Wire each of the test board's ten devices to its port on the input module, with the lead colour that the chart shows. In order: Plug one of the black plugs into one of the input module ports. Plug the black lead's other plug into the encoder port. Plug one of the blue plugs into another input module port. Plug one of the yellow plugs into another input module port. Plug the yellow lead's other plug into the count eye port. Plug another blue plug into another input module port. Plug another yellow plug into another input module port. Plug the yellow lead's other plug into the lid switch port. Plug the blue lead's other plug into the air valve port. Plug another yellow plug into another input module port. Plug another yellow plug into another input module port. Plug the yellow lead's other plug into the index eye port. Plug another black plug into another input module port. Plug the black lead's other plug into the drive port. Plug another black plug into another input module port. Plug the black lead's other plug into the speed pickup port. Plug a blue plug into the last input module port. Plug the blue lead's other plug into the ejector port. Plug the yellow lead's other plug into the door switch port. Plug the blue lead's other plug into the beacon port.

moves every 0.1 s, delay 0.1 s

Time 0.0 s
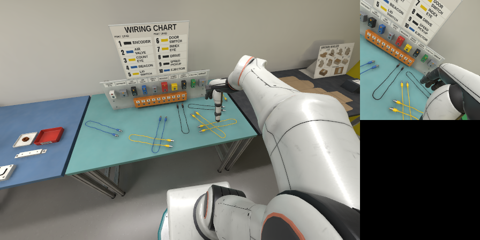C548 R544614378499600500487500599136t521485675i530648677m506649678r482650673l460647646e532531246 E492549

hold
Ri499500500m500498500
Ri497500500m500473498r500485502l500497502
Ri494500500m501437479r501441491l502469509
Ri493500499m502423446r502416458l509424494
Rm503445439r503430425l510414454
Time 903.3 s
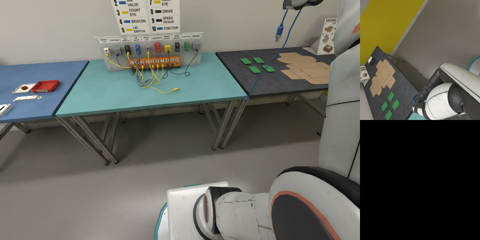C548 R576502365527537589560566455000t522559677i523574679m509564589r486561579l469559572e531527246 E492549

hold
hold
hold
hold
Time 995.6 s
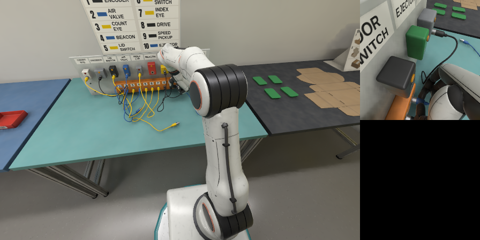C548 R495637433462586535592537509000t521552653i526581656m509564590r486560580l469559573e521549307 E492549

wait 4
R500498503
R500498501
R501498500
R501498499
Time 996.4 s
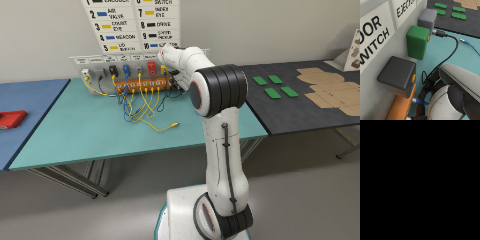C549 R492637434462586534592537510000t522552653i526581656m509564590r486560580l469559573e520548309 E492549

R501498498
R501498497
hold
hold
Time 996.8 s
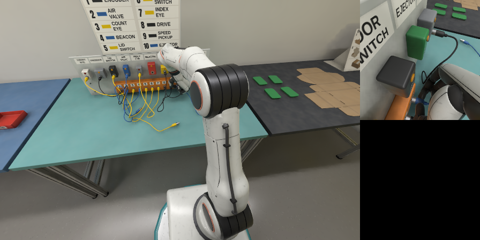C549 R492637434461586534592537511000t523551654i526581656m509564590r486560580l469559573e520548308 E492549

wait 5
R501499499
hold
hold
hold
R501499499
hold
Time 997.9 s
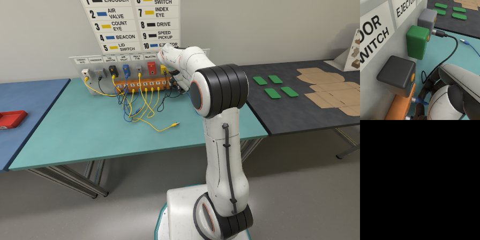C549 R492637434461586534592537511000t523551654i526581656m509564590r486560580l469559573e520548308 E492549

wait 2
Rr499501499
Rt503510495i502491494m500499504r499499502l501499502
Rt502499500i500502499m500498510r500497509l501498507
Rt502492501i499509500r500498512l500498508
Rt502491502i499510501r500499510l500498505
Rt501492502i499509501m500500503r500500506l500500502
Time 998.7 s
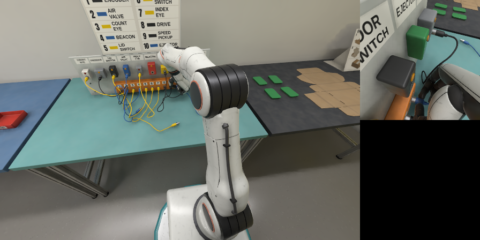C549 R492637434461586534592537511003t524549654i526584655m509562598r486558588l469557579e520548308 E492549

Rt500497500i500503500m500500503l500500502
Rt500500499i499500500m500500506l501500502
Ri500499500l500500502
Ri500499500l501500502
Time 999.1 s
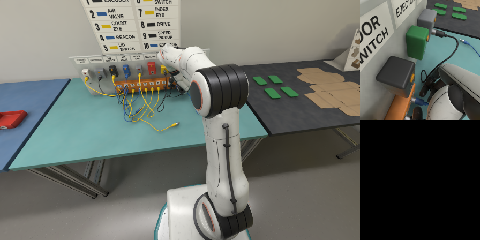C549 R492637434461586534592537510013t525542655i524591656m509562604r486558594l469556582e520548308 E492549

Rl500499502
hold
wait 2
R503494488l501500500
R505488474
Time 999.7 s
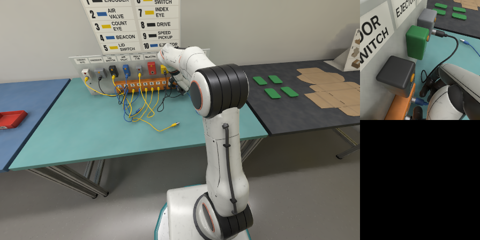C549 R493636433461586534592537511013t525542654i525591656m509562606r486557594l469555584e520547307 E492549

R509482463
R511480457
R511481455499500498500
R509483454499500496500
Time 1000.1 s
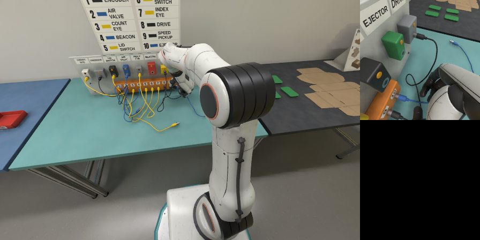C549 R496630420461585535592537511013t525542654i525591656m509562606r486557594l470555584e524541294 E492549

R508485454499500495500
R510487454499500494500
R520492459499500493500
R531496467499500493500
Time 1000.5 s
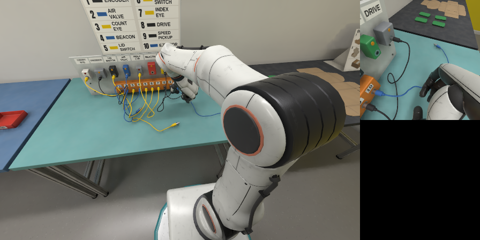C549 R501623397468588536595530511013t525542654i525591656m509562606r486557594l470555584e532536272 E492549

R541499480499499493500
R547501490500498493500
R548502495500498493500
R548501495500499492500
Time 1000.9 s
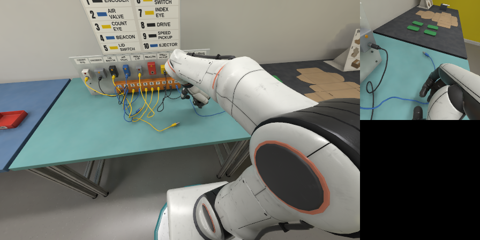C549 R520623390476590536597521514013t525542654i525591656m509562606r486557594l470555584e536536262 E492549

R549502496500500492500
R549502500500502493500
R547504506500506494500
R546506512500509495500
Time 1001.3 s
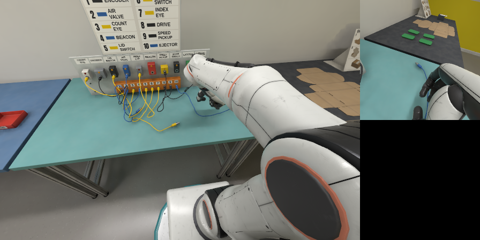C549 R539624389483592536598513514013t525542654i525591656m509562606r486557594l470555584e536536259 E492549

R545510516500512495500
R544513518500513495500
R544515520500513496500
R545514521500513496500
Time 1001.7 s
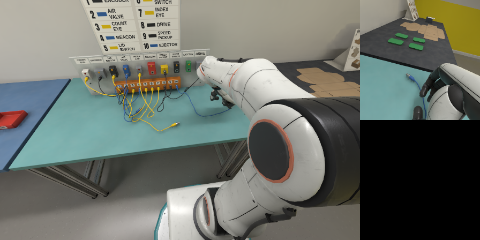C549 R561629397495593537600507497013t525542654i525591656m509562606r486557594l470555584e534536274 E492549

R545512523501514496500
R542511524501513496500
R534508518500510497500
R523505509500507497500
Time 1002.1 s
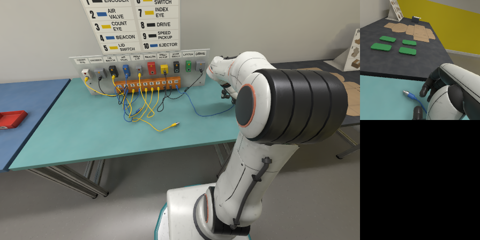C549 R580635406505593536598503479013t525542654i525591656m509562606r486557594l470555584e536539290 E492549

R513501503
hold
hold
hold
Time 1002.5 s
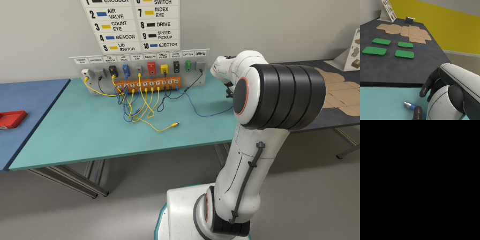C549 R585635408509593536597501474013t525542654i525591656m509562606r486557594l470555584e537540292 E492549

R500500499
hold
R499500499
hold
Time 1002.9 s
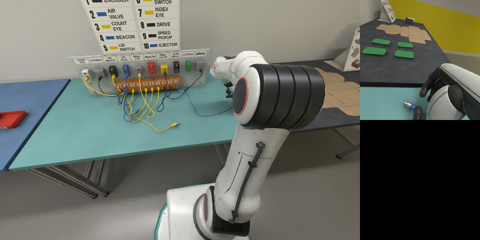C549 R585636408509593536597501474013t525542654i525591656m509562606r486557594l470555584e537540292 E492549

hold
hold
R501502501500501500500
R501506502501502500500
R501510503501503500500
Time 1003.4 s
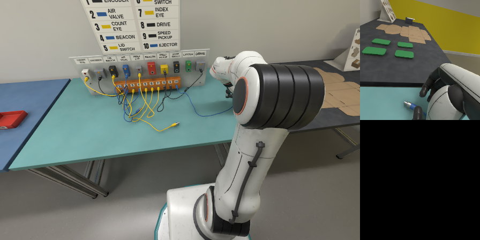C549 R585637408510593536596501473013t525542654i525591656m509562606r486557594l470555584e537540294 E492549

R500511503500504500500
R500513503500504500500
R501513503501503500500
R501510502500502500500
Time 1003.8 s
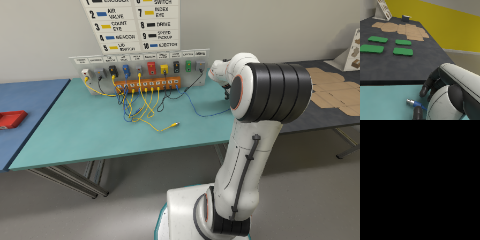C549 R585642410512592536595501468013t525542654i525591656m509562606r486557594l470555584e537542299 E492549

R501505501500502500500
R500502500
hold
hold
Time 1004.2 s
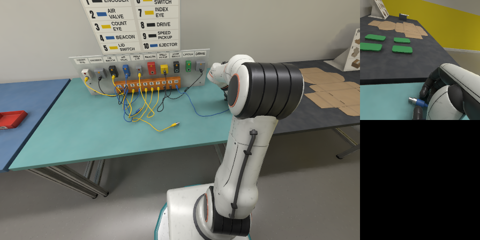C549 R585645410512592536594501466013t525542654i525591656m509562606r486557594l470555584e537543301 E492549

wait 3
R501500499
hold
R501501499
R501502499
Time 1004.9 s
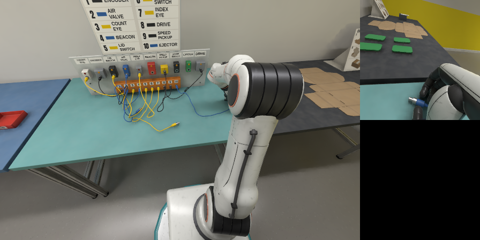C549 R585645410512592536594501466013t525542654i525591656m509562606r486557594l470555584e537543301 E492549

R500502499
R500501499
R500502499
R500499499
Rt499500501
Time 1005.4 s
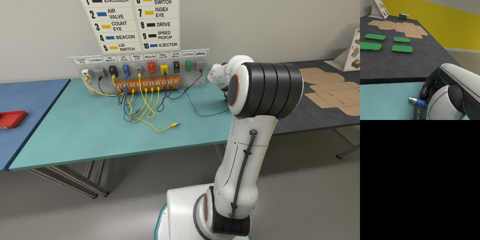C549 R585646410512592536594501466012t525543654i525591656m509562606r486557594l470555584e537543301 E492549

Ri499500501
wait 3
R500500500t500504500i501495500
Rt500505500
Ri501495500
R500500499t500503500i500495500
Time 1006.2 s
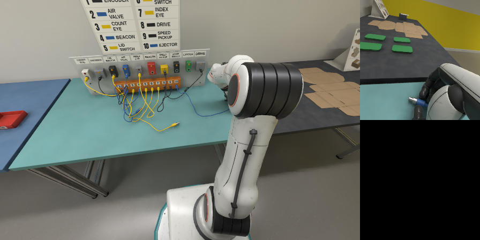C549 R585645411512592536594501466007t524546655i525587657m509562606r486557594l470555584e537543301 E492549

Ri500495500
Rt500502500i501495500
R500501499t500503500i501495500
Rt500500499i500499499
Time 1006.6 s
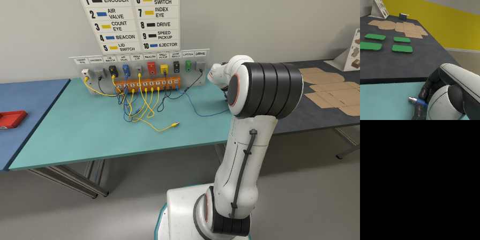C549 R585646411512592536594501466002t525549655i526582657m509562606r486557594l470555584e537543301 E492549

R500500499t500503498i500496498m500500497r500500498l500500498
Rt500507497i501493496m500499495r500500496l501500496
Rt500509497i501492496r500500496
R500500500t500507498i501494497m500500495r500500496l501501496
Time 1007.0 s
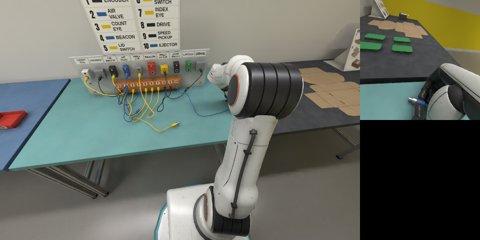C549 R585646410512592536594501466000t525550654i526580656m509561602r486557591l470556581e537543301 E492549

Rt500504499i500496499m500500495r500500496l501501496
Ri501496498r500500496
Rt501505499i501495498m500500496r500501496l500501497
Rt501506498i501494497m500500496r500501496l500501497
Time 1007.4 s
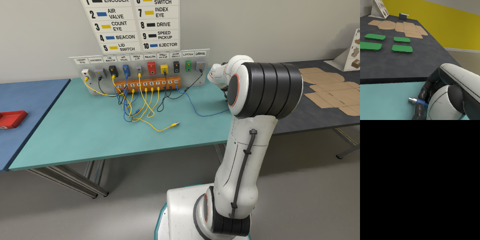C549 R585646411512592536594501466000t524550654i526580657m509561597r486557587l471557577e537543301 E492549

Rt501507497i501493496m500500496r500501496l500501497
Rt501508497i501492496m500501496r499501496l500501497
Rt501509497i502491496
Rm500502498r499502498l500501499
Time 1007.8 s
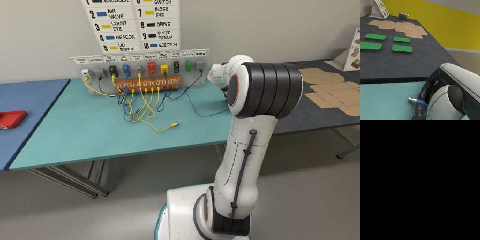C549 R585646411512592536594501466000t525550654i526580656m510562591r486558581l470558573e537543301 E492549

Rm500502498l500501499
Rr500502499
hold
hold
R501496499
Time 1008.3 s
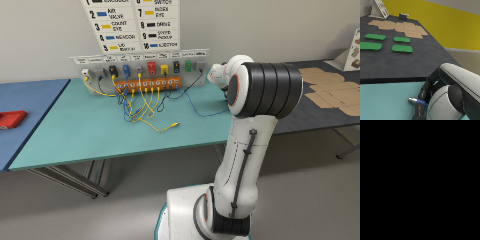C549 R585646411512592536594501466000t525551654i526580656m510564589r486560580l469559572e537543301 E492549

R500493498
R495487497500498500500t501507497i501492496r500501499
R489482495500496500500t501504498i500495497
R480476489500494500500t501503499i500496498
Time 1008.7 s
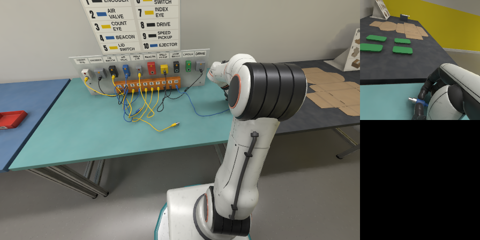C549 R584642410512592536595501468000t525551654i526580657m510564589r486561579l469559572e537542299 E492549

R473472484500492500500
R470470482500490500500
R469470483500490500500t501505497i501495497
R469472485499490500500t501506497i501494497
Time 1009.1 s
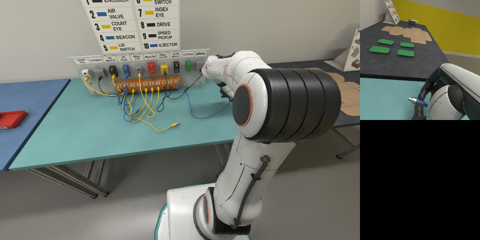C549 R570628402507592538598500482001t525550654i526580657m510564589r486561579l469559572e534537282 E492549

R469474488499491501500t501507497i502493496
R468477492499493501500t501508497i502492496
R465478495500493501500t501509497i502491496
R463478498500494501500
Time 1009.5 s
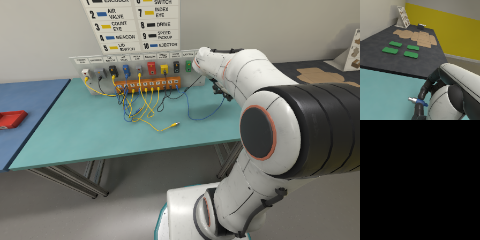C549 R555618399502592538600500494000t525550654i527580656m510564589r486561579l469559572e534536272 E492549

R461477499500494500500t501509496
R460477499499494500500i501491495
R461478499499495501500
R462479502500495501500
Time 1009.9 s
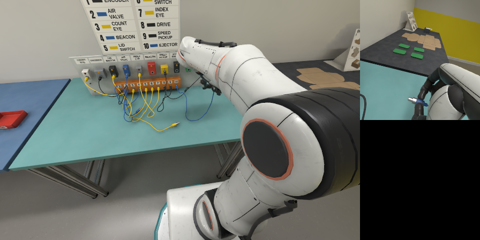C549 R538608398500593538600499502000t525551654i526579657m510564589r486561579l469559572e533536270 E492549

R464483507500495501500
R469495519500497500500
R475506531500499499500
R478512538500500498500
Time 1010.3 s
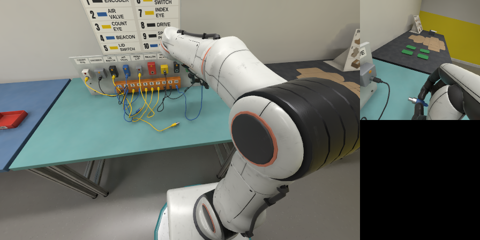C548 R527604401499593538600498505000t525551654i526579657m510564589r486561579l469559572e532536272 E492549

R480513539
R482511539502500499500
R485507538502500499500
R490503531
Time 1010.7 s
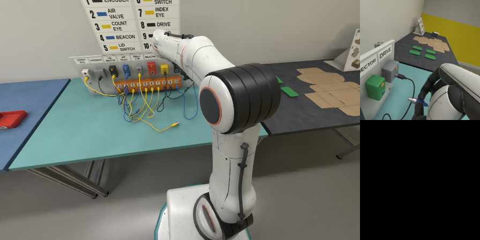C549 R516610420502593538600495505000t525551654i526579657m510564589r486561579l469559572e523541293 E492549

R496500523
R500498515
R501498510
R500499506
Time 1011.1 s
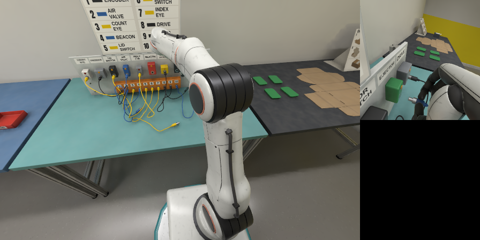C549 R514610430502592538600495505000t525551654i526579657m510564589r486561579l469559572e519546304 E492549

R500499505501500500500t501506498i501493497
R500500504t501504499i501496498
R501500503
hold
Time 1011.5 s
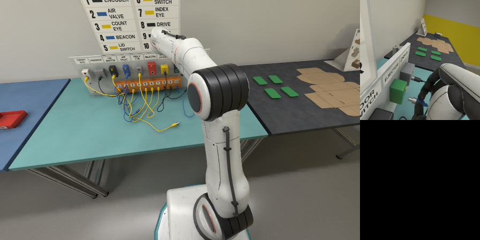C549 R514610432502592539600495505001t525550655i526580657m510564589r486561579l469559572e518547306 E492549

hold
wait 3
R502498499
hold
hold
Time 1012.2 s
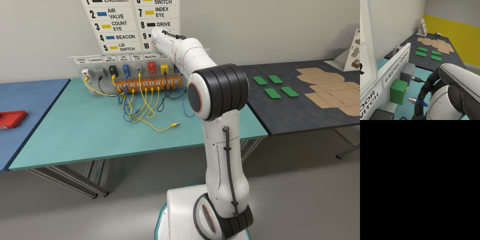C549 R514610432502592539600495505001t525550655i526580657m510564589r486561579l469559572e518547305 E492549

hold
R500499500500499500500
R500499501499498500500
R501499501499497500500
R502499501499497500500
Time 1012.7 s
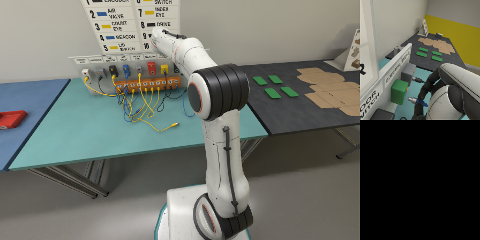C549 R514610433502593538600495508001t525550655i526580657m510564589r486561579l469559572e519547306 E492549

R502498502499497500500
R501498503
R500498502
R500499501
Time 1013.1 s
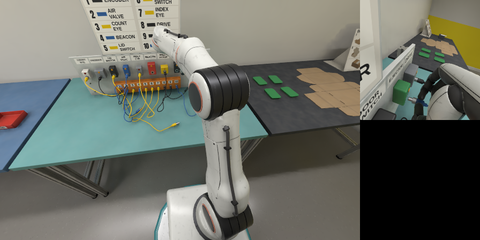C549 R514610434501593537599495511001t525550655i526580657m510564589r486561579l469559572e519547306 E492549

hold
R501499501
hold
R501499501
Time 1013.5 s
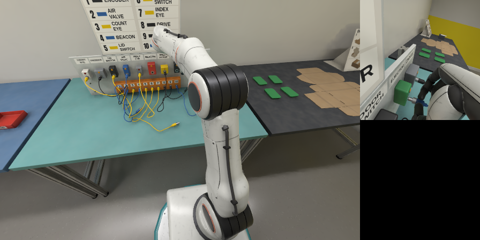C549 R514610435501593537599495511001t525550655i526580657m510564589r486561579l469559572e519548307 E492549

hold
R501499500
R501499500
hold
